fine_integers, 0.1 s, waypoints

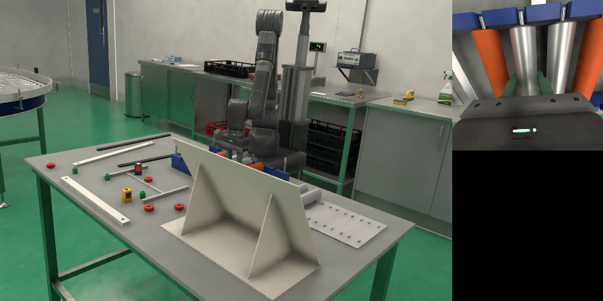R 398 130 54, 0 0 -100, 0 -100 0, 39. Base. Camera 1420 1067 569, -69 -66 -31, -71 71 6
39760,12978,5390,31399,-77,22,3906,0,0,0

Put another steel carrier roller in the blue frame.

39759,12969,4936,31417,0,-6,4706,-13,3,0
